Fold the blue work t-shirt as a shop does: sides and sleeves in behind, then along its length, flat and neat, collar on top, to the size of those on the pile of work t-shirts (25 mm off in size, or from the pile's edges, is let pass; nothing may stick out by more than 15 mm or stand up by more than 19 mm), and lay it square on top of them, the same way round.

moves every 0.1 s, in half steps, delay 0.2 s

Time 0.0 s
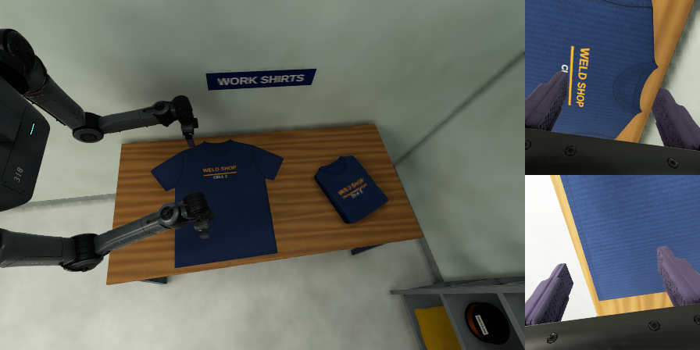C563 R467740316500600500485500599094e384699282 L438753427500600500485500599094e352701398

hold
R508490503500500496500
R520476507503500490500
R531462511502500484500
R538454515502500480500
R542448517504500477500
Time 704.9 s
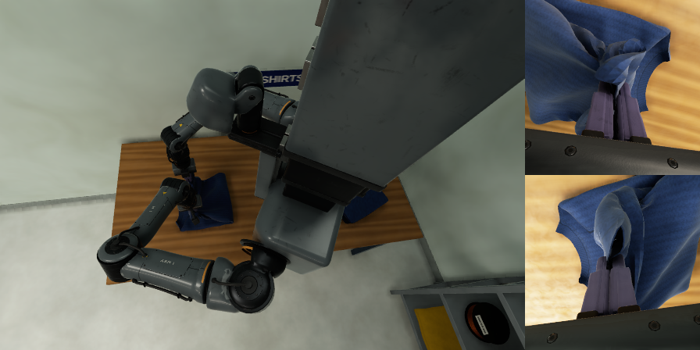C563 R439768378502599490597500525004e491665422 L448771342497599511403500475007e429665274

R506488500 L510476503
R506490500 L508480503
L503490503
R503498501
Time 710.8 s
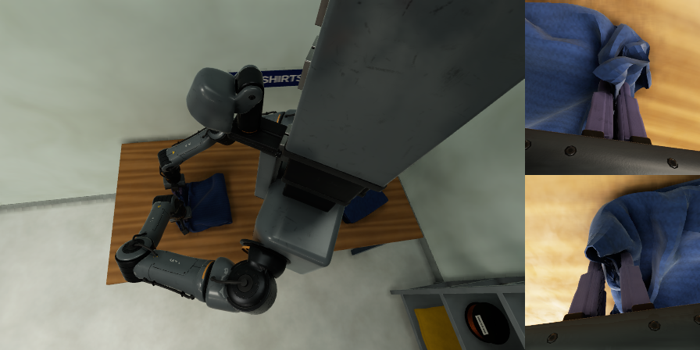C563 R419800373494599487596509525024e483687392 L433799338498599510403500475007e433680275

R501478502
R502466506
R505462507
R509462505e501466540
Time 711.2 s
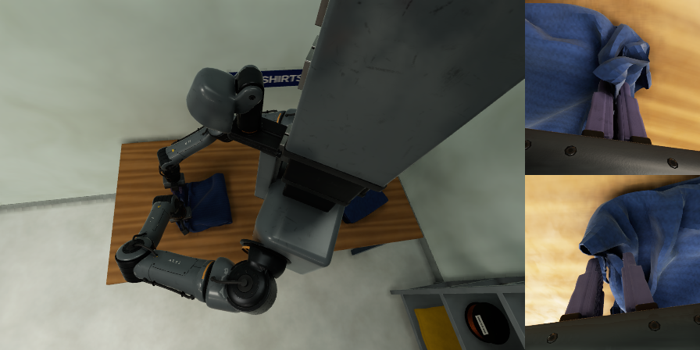C563 R419796373494599487596509525024e483684396 L433799338498599510403500475007e433680275

R510464504502500499500
R513472505
R517484504500500500500
R524492501499500503503
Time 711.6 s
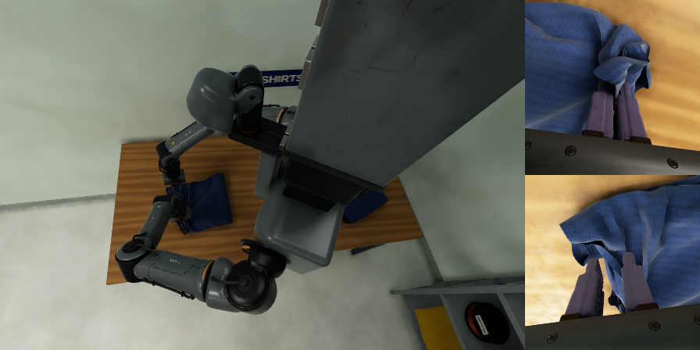C563 R421788374494599488597509525024e483678404 L433799338498599510403500475007e433680275

R530496500
R539498499499500503495
R547498498498500505500
R555498497498500505489
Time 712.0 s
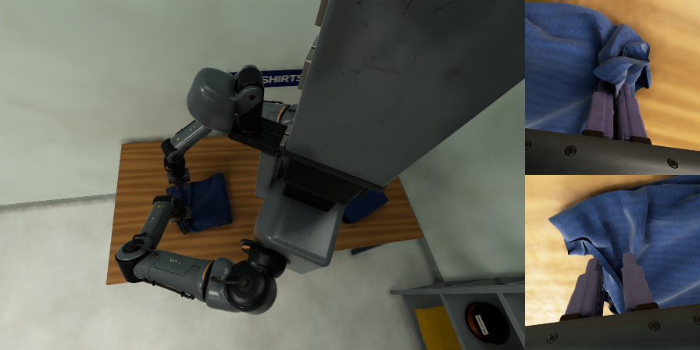C563 R428787374492599488596511525027e487677413 L433799338498599510403501475007e433680275

R560498495 L500500500
R561498490499500503496
R559500491500500504500
R559500491500500504500
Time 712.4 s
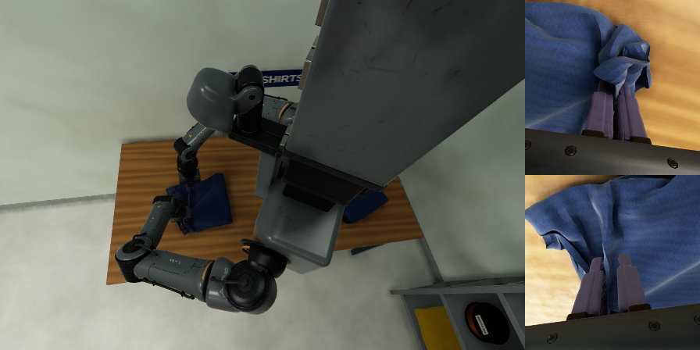C563 R441786373489599487596514525012e495677423 L432799338498599510403501475007e433680275

R553500487497500503500
R549502482499500503496e518500518
R545506477
R542510470
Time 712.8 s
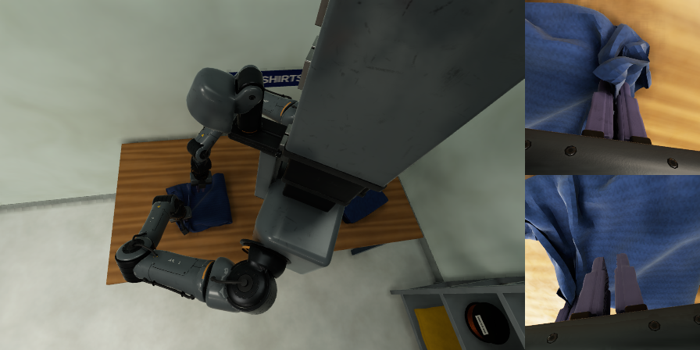C563 R453787371486598486595517524006e501677429 L433799338498599510403501475007e433680275

R543516463
R542520459
R536524457
R532526461498500501503
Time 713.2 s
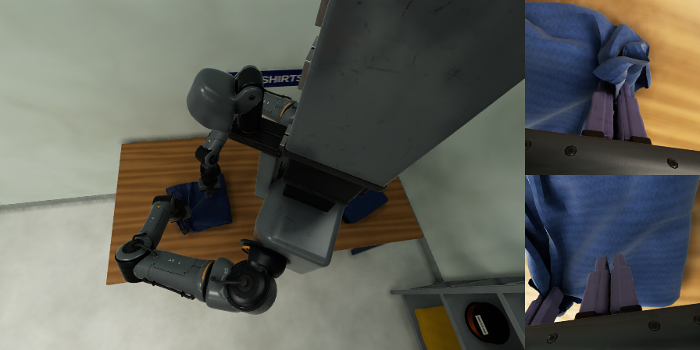C563 R462790363486598487595517524006e502681428 L433799338498599510403501475007e433680275

R525528466498500501503
R519530473500500500503
R511528480500500500503
R505528487500500500503e493512483
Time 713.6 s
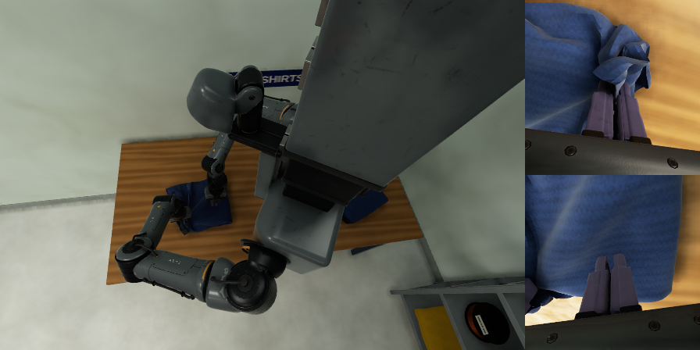C563 R468796355486598486595518524006e502687425 L433799338498599510403501475007e433680275

R503530492
R500532496
R503532497
R501522497
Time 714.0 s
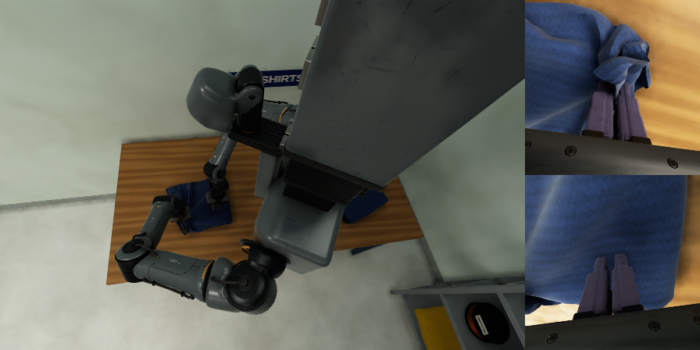C563 R469803353486598486595517525008e501691421 L432799338498599510403500475007e433680275

R500510500500500500503
R498502501500500500503
R498500501500500500503
R500500500500500500503
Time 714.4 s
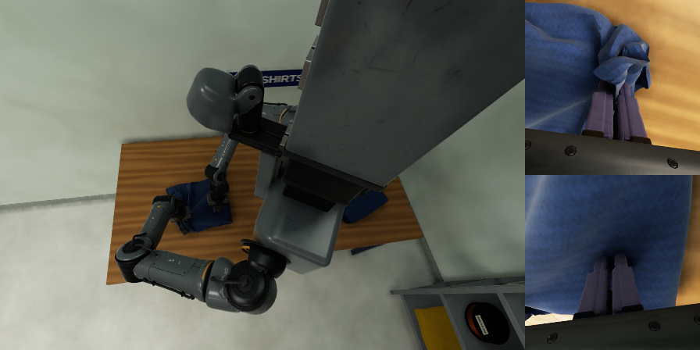C563 R469806353486598486595517525008e502692420 L433799338498599510403501475007e433680275

R500500500500500500495
hold
hold
hold
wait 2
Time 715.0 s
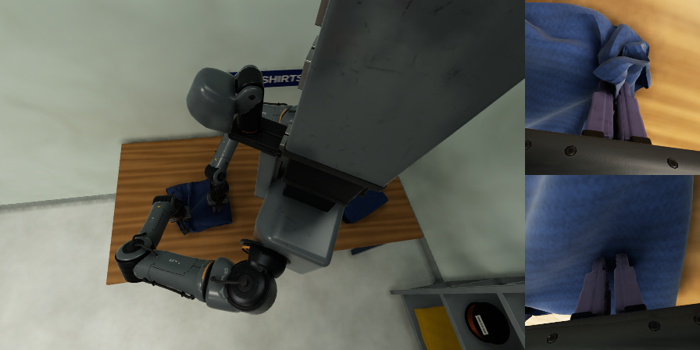C563 R469806353486598486595517525004e502692420 L433799338498599510403501475007e433680275

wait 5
R500504500
R497506499
R499506498
R499504498500500500497
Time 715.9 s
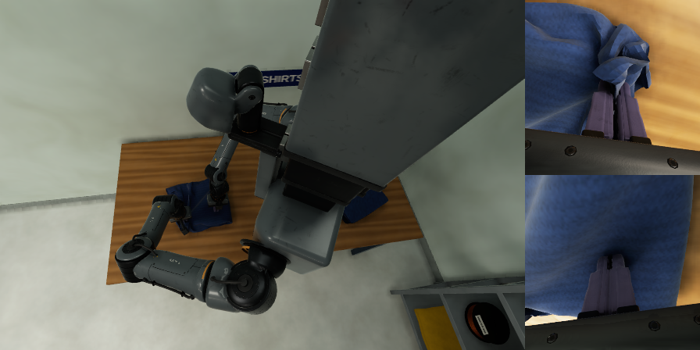C563 R469806353486598486595517525003e501693419 L433799338498599510403501475007e433680275

R499506498
R499506498
R499506498500500500506
R498506501
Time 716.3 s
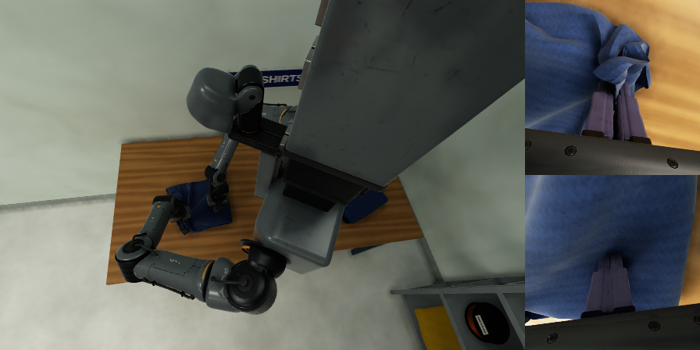C563 R469808353486598486595517525000e501694419 L433799338498599510403500475007e433680275

R498506501
R499506498
R501506497
R500506500
